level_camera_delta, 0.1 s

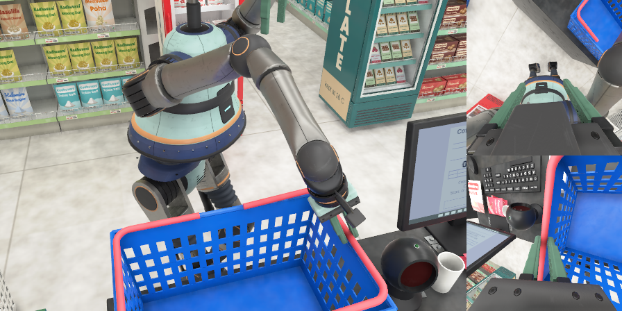R 234 620 563, 41 91 12, -87 42 -25, 14. L 95 323 949, 0 100 0, -48 0 -88, 80. Camera 874, 0 60 80, 100 0 0

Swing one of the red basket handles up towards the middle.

R497484499499500500498
